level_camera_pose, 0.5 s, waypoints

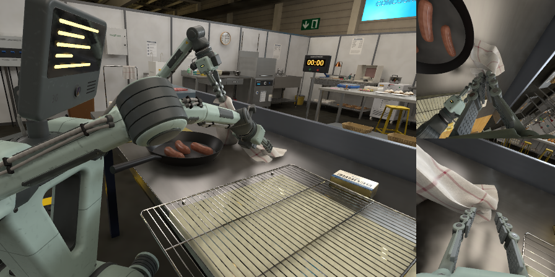R 205 290 798, 49 56 67, 80 0 -60, 47. L 59 138 923, 43 90 4, 47 -26 84, 3. Camera 1268, 2 32 95, 100 -5 0
R551572450549556567580500440047 L515535481543590504547474584003

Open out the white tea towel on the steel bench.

R551580456556556561574500432047 L515535481544590504547474584006
